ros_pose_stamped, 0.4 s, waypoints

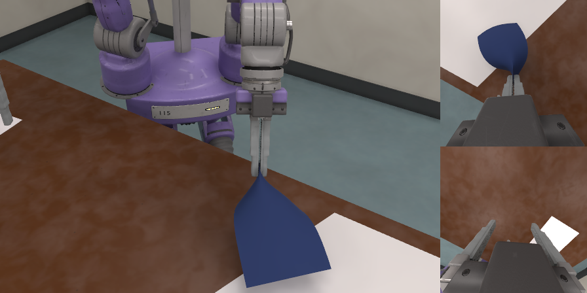R 404 -424 178, 0 0 -100, -21 -98 0, 80. L 585 48 131, 37 -8 -93, -20 -98 0, 2. Camera 1171 -126 644, -78 14 -61, 18 98 -1
right_pose: {position: {x: 0.4041, y: -0.4239, z: 0.1783}, orientation: {x: -0.995, y: 0.103, z: -0.001, w: 0.001}}
right_gripper: {position: 0.0800}
left_pose: {position: {x: 0.5852, y: 0.0478, z: 0.1309}, orientation: {x: 0.977, y: -0.099, z: 0.189, w: 0.020}}
left_gripper: {position: 0.0022}

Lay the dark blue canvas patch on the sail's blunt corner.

right_pose: {position: {x: 0.4040, y: -0.4239, z: 0.1784}, orientation: {x: -0.995, y: 0.103, z: 0.000, w: 0.000}}
left_pose: {position: {x: 0.6658, y: 0.1576, z: 0.0930}, orientation: {x: 0.981, y: -0.002, z: 0.192, w: 0.001}}
left_gripper: {position: 0.0000}
